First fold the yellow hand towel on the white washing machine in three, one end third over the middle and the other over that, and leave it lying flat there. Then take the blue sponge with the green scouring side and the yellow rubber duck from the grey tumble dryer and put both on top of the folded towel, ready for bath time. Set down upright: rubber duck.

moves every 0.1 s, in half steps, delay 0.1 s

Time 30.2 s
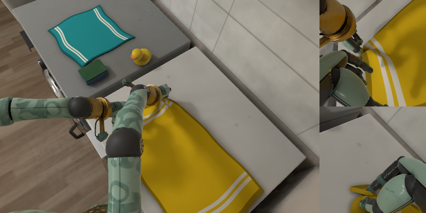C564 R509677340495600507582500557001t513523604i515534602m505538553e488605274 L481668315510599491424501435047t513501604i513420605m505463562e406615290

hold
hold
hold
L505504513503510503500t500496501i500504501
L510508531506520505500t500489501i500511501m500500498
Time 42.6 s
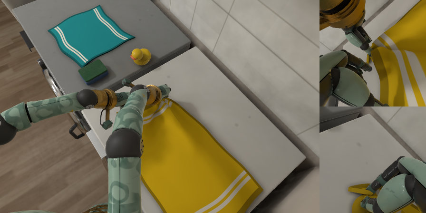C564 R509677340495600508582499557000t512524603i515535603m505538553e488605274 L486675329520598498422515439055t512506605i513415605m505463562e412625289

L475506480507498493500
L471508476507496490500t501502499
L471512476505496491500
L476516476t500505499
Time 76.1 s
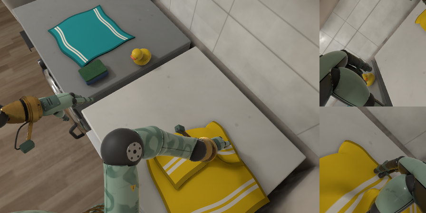C564 R549673292500600500593500536081t513487601i518592603m504593603e488594270 L450643312525594524422534447055t513506604i513415605m505463562e378581270

hold
R501502496
R500502494
R498504496
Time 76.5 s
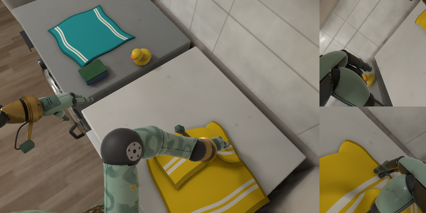C564 R549673292500600500593500536081t513487601i518592603m504593603e488595270 L450643312525594524422534447055t513506604i513415605m505463562e378581270

R498506496
hold
hold
hold
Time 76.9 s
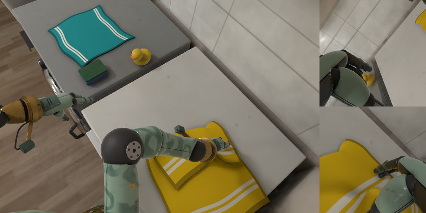C564 R549674292500600500593500536081t513487601i518592603m504593603e488595270 L450643312525594524422534447055t513506604i513415605m505463562e378581270

R498504496
R498508496
hold
hold
R498502496
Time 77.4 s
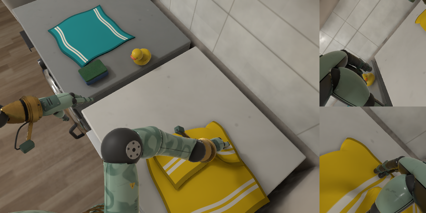C564 R549675292500600500593500536081t513487601i518592603m504593603e488597271 L450643312525594524422534447055t513506604i513415605m505463562e378581270

R498504496
hold
hold
hold
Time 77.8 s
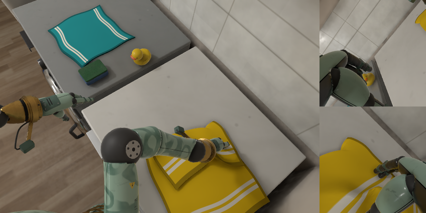C564 R549675292500600500593500536081t513487601i518592603m504593603e487597271 L450643312525594524422534447055t513506604i513415605m505463562e378581270

R500502494
R500506494
R500508497
R500506497
R498506496
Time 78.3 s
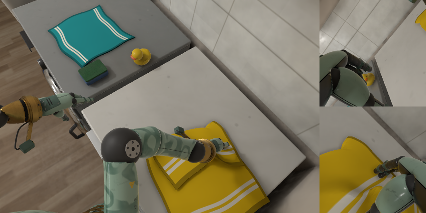C564 R549676292500600500593500536081t513486601i518592603m503593603e487598272 L450643312525594524422534447055t513506604i513415605m505463562e378581270

R498508496
Rm500499501
hold
hold
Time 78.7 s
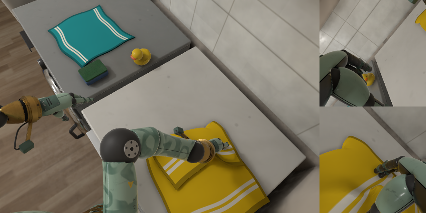C564 R549676292500600500593500536081t513487601i518592603m503594603e487599272 L449643312525594524422534447055t513506604i513415605m505463562e378581270

R499506499t500491496i500511493m500509494
R493508502499498501500t498483488i500518487m500516488
R490508505499496501500t498480482i500516488m500518486
R489506506501494501500t498485483i500510492m500518484
R487504505501494501500t501490491m500508493
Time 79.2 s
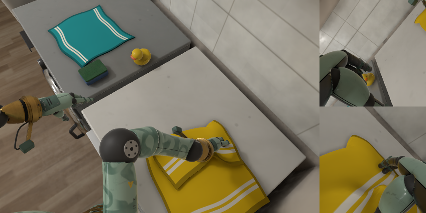C564 R547677293500600499593500538081t507476594i518608592m503609592e486599272 L450643312525594524422534447055t513506604i513415605m505463562e378581270

R486504503500496500500t508494496m500501500
R485504505500496500500m500496504
R486508506500496500500m500496504
R487510505500496500500
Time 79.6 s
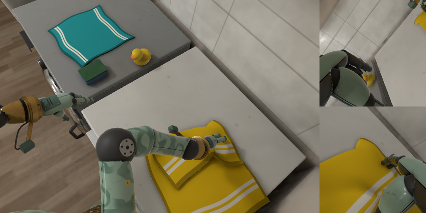C564 R545678295500600499591500541081t512469589i518610590m503613589e484600272 L450643312525594524422534447055t513506604i513415605m505463562e378581270

R487508505501496501500
R486506506501494501500
R486506506500494500500m501499501
R490506505
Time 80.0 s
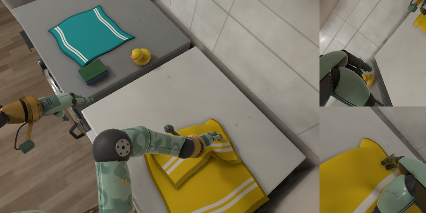C564 R542679297500600500590500544081t513468589i517610589m503612590e482601272 L450643312525594524422534448055t513506604i513415605m505463562e378581270

hold
R499506499t500501500m501498502
Ri501499501
Rm502497502
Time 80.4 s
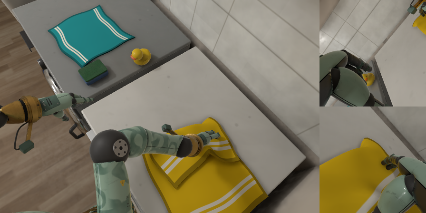C564 R541680298500600500589500545081t512469588i517611589m503612590e482602272 L449643312525594524422534447055t513506604i513415605m505463562e378581270

hold
hold
Rt502501501
Rm501497502
Rm501496502
R500508497
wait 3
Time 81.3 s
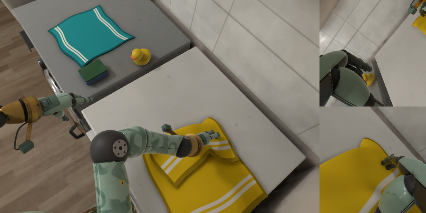C564 R541680298501600500589499545081t513469588i518610590m504611590e482602272 L449643312525594524422534447055t513506604i513415605m505463562e378581270

Rm502496503
R497508497
hold
R500508497
R493508505t501501502i500499500m501495503
R475508521
R460508534500502503500
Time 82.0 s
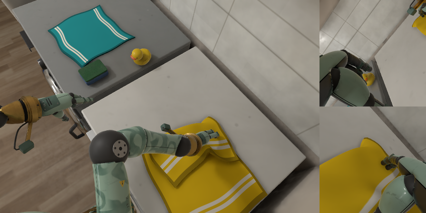C564 R539680300501600500589499545081t512469589i518610589m503611590e482600272 L449643312525594524422534448055t513506604i513415605m505463562e378581270

R457508542
R455508543500502503500t503500501
R454508545t504500501m502495503
R455508543500502503500
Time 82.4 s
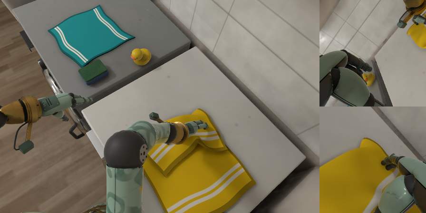C564 R531680308501600500590499543081t511469590i518610589m503611590e490594270 L449643312525594524422534448055t513506604i513415605m505463562e378581270

R455508543t504500500
R454508542500502503500t504500500i500499501
R454506542500504503500
R462506536
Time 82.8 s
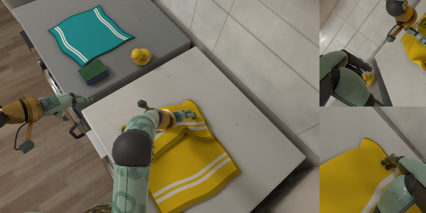C564 R520680319500600500591500541081t513469589i518610590m503611590e493596271 L450643312525594524422534447055t513506604i513415605m505463562e378581270

R478508518t503500500
R492508503
Rt502500500i501500501m502495504
hold
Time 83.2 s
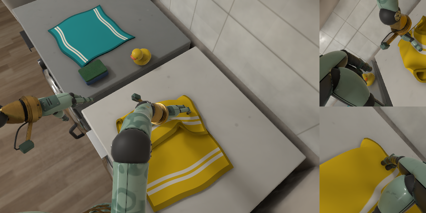C564 R518680321500600500591500540081t515469589i518610590m504611591e492597271 L450643312525594524422534448055t513506604i513415605m505463562e378581270

Rt500500499
R499504499496500507500
R500500500492500517500m501494503
R501500499493498523500t499500500
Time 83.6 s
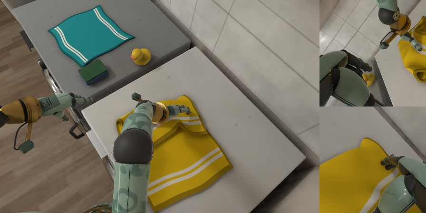C564 R517679321496600498592505540081t515469588i518610590m503612591e495597271 L449643312525594524422534447055t513506604i513415605m505463562e378581270

R503502497491498524500i500499500
R501502496488500525500
R501504499488500527500t499500500
R500510497491498522500
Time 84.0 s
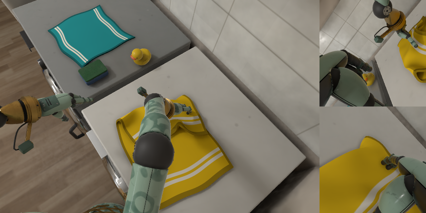C564 R517677321484598493590518539081t513469588i518611589m503612590e502597270 L449642312525594524422534448055t513506604i513415605m505463562e378581270

R500516494494498513500m502493505
R498518496m502492505
Rm502492506
hold
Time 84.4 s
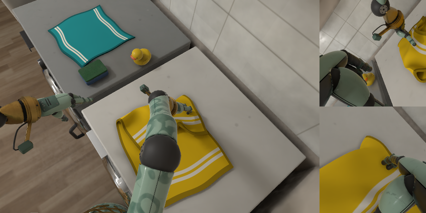C564 R517676322480598491589522539081t513469588i517611589m503612589e505598270 L449642312525594524422534448055t513506604i513415605m505463562e378581271

hold
Ri501498502m502491507 L545516490500502497500t500494500i500505500e521518527
R498516496 L588530478t500488500i500511500e549534550
R500514494m503490507 L604534473500502494500i500510500e566538552
R500514494 L602534471501502493500t500490500i500510500e574538543
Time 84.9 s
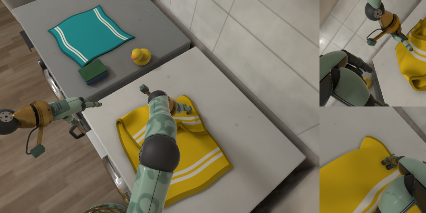C564 R517676322480598491589521539081t513469588i517610590m503612590e505598269 L461647309526594524422535448043t513499605i513423606m505463562e388586279

R498514496 L599534472501502493500t500489500i500511500e578540536
R497512494 L598534470500504492500t500489500i500511500e583544527
L599534469500504492500t500490500i500511500e583546519
L595538470501502493500t500491500i500506500
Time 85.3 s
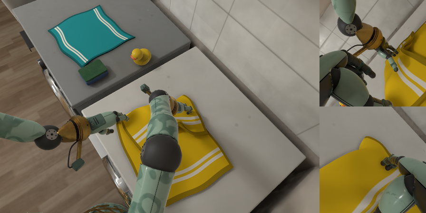C564 R518676322480598491589522539081t513469588i518609590m503610591e505597269 L483654303531592523423539450025t513487605i513435606m505463562e407595284

L580554475500502494500t500492500i500506500
R497512494 L561570480500502494500t500498499i500506499
L534572490t501486496i502518495m500500498
R496512496i500500499 L510562495t500495499i500506499m501500500
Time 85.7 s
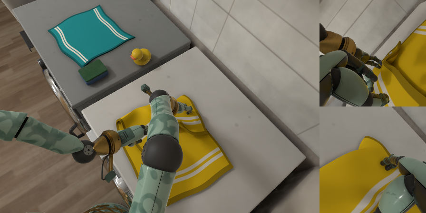C564 R518676322480597491589522539081t513469588i518609591m504610591e505597269 L498665298534591523423541451014t513479605i513442606m505463562e418605285

Ri500501499m502493505 L499536499t501484495i502514495m500500498
Rm502494505 L497512500t500502501i500497501m500500501
Lt499505502i499493502
R496510496 Lt499509503
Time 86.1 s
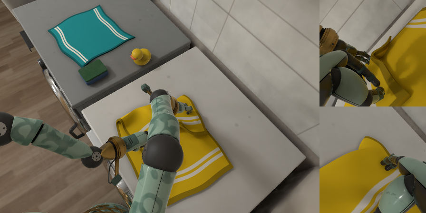C564 R518676322479597491589523539081t513469588i518610590m504610591e506597269 L499673298535591523424542451000t514468602i514455602m505463561e421613286

Rm502494505
L500500500
hold
L501500501
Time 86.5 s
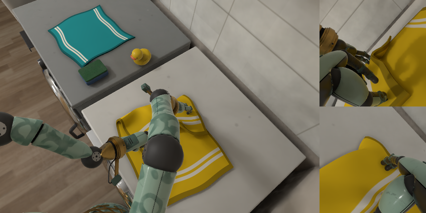C564 R518676322479597491589523539081t513469588i518610590m503610592e506597269 L499673298535591523424542451010t513476604i513445605m505463562e421613286

R497510494m502495504
hold
Rm502495503
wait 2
L500502500
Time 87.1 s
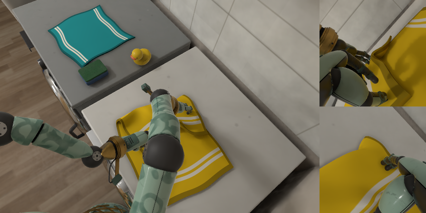C564 R518676322479597490589523539081t513469588i518610590m504610591e506597269 L499673298535591523424542451010t513477605i513445605m505463562e421613286

L500504500
Rm501496503 L503506500
L503506500
L500506500
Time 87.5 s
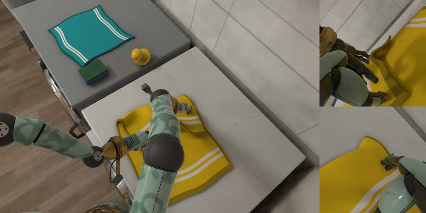C564 R518676322479597490589523539081t513469588i518610590m504610591e506597269 L500674298535591523424542451010t513477605i513445605m505463562e421614285

Ri499500500 L500506500
Rm501496503
Lt500501500
L501504501
hold
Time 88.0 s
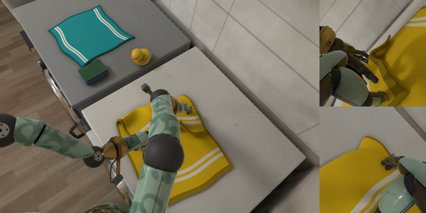C564 R518676322479597490589523539081t513469588i517610589m504611591e506597269 L500674298535591523424542451009t513476604i513445605m505463562e422614285

Lt501502500
Lt501503501
hold
L500504500t500503501
Rm501496503 L500506500
Ri501500500 Lt500504501
hold
L501506501
Ri500500501 Lt500505501
Lt500505501
Rm501496504
Lt500506501
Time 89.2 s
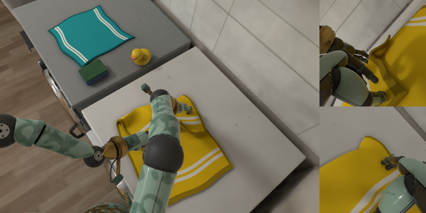C564 R518676321478597490589524539081t513469588i518611590m504611591e506597269 L500675299535591523424542451009t513476604i513445605m505463562e422614285

Ri500499500
L496506496
L487508491
Ri500499500m501495503 L482508487t500508501
L482510487
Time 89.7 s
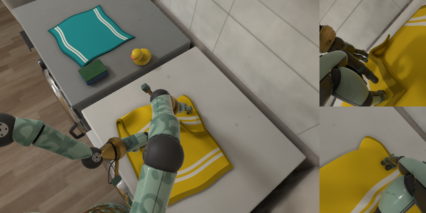C564 R518676322479597490589523539081t513469588i518610590m503611591e506597269 L498675298535591523424542451007t513473604i513445605m505463562e421614286

L482512487t499511502
L481512485t499512502
L480510487t499515503
Rm501497503 L480512487t499517503
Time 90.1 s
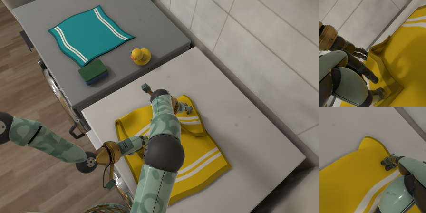C564 R518676322479597490589523540081t513469588i518609590m504610591e506597269 L495676295535591523424542451003t513470603i513445605m505463562e418614287

Ri500501500 L478514485t499519503
L478514485t499521503
Rm501498503 L484512491t499524503
Rm501499502 Lt499527504
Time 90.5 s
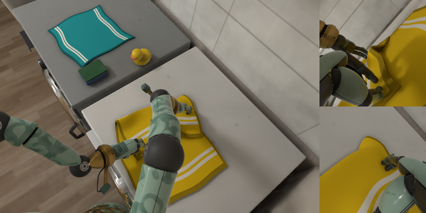C564 R518676322479597490589523540081t513469588i518611590m504608591e506597269 L491676293536590524424543451000t513467602i513445605m505463562e416615288

Rm501500502 Lt499529504
Lt499531503
Rm500501502 Lt499532503
L501512501t499534502
Rm500502501 L510510507t499535502
L515508511t499535501
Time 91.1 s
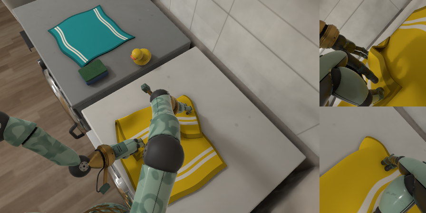C564 R517675321479597491589523540081t513469588i518610590m504609592e506597269 L492676293536590524424543451005t513472603i513445605m505463562e417614287

L518508513t499533501
R503512500 L519508515
Rm500500501 L519510515
R503514500 L513514512t499520499
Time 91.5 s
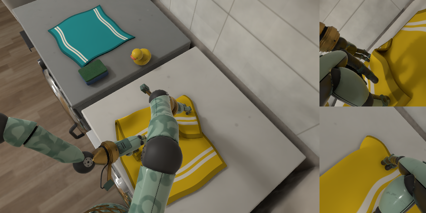C564 R517675321478597491589524540081t513469588i518610590m504611591e506598269 L495674295535591523424542451019t513485606i513445605m505463562e418613287

Lt498514498
Lt498509499
Lt498506499
Lt497504499
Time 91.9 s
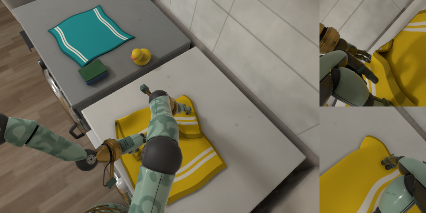C564 R517676321479597491589523540081t513469588i518610590m504611591e506598269 L496673296535591523424541451024t513490606i513445605m505463562e419612286

Lt497502499
R507490498499498504500m499499501 L496502504503500494500t498516497i500487500
R511452497503496497500 L476472502508502485500
R526432486511494491500 L455460502515502478500
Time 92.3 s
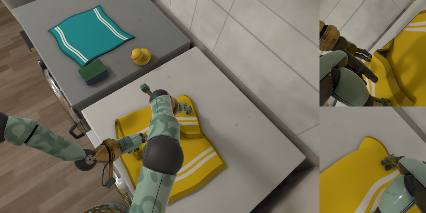C564 R519671322480598491588522541081t513469588i518610590m503611592e506594267 L494671297538589524425545452034t512496604i513437606m505463562e415611287

R547438464521494489500m500500499 L435472497517504472500
R560456446528494490500 L426488492519506471500t501492501
R571472443531496490500e497462468 L426498495517506472500t502487501e411556505
R559488456522498493500e487482488 L429506500514506472500t502487501
